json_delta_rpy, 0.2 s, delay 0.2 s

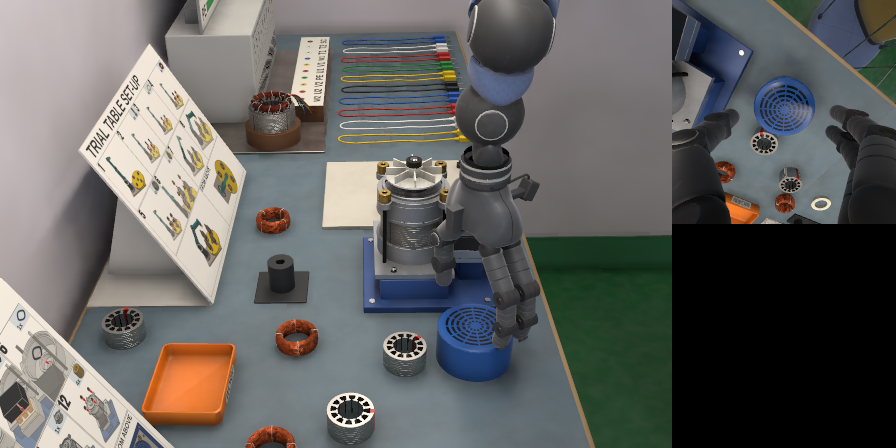R 533 -37 97, -1 0 -100, -77 64 1, 119, tips 0 -72 177, 15 70 178, -15 70 178. Base. Camera 383 782 727, 33 -78 -53, -93 -37 -3

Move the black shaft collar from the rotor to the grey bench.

{"arm": {"position": {"x": 1.1, "y": -1.1, "z": 3.1}, "rotation": {"roll": 0.1, "pitch": -0.1, "yaw": -0.5}, "grip": 0.76, "thumb": {"thumb_x": 0.0, "thumb_y": 5.3, "thumb_z": 0.1}, "index": {"index_x": 0.0, "index_y": -4.2, "index_z": 0.0}, "middle": {"middle_x": 0.0, "middle_y": -4.2, "middle_z": 0.0}}}
